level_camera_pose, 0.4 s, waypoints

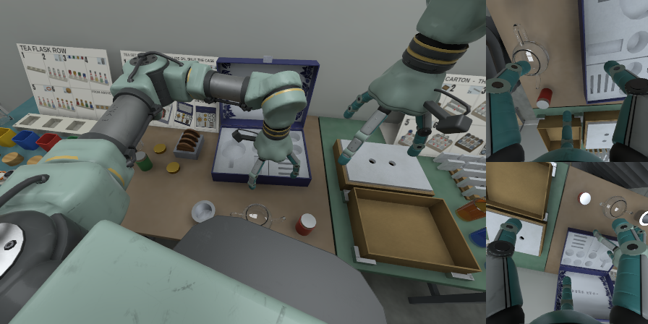R 252 278 270, 0 100 0, -93 0 37, 142, tips 0 -82 147, 71 41 147, -71 41 147. L 73 447 313, 0 100 0, -29 0 96, 123, tips 0 70 147, 60 -34 147, -60 -34 147. Base. Head 22 52. Camera 608, 0 80 61, 100 0 0
R563569318500600500407500537142t500500500i500500500m500500500 L518612328500600500471500596123t500500500i500500500m500500500 B500500500 E500500

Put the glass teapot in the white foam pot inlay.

L515613319500600500521500598124 E501500
